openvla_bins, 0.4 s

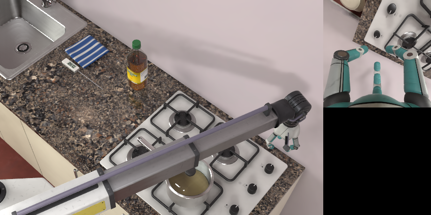R 440 134 1737, -2 58 81, -76 -54 37, 48, tips 0 -33 147, 27 16 147, -28 16 147. Camera 1686, 2 -58 -81

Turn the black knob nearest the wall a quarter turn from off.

127 145 152 128 128 128 86 128 128 128 128 128 128 128 128 128
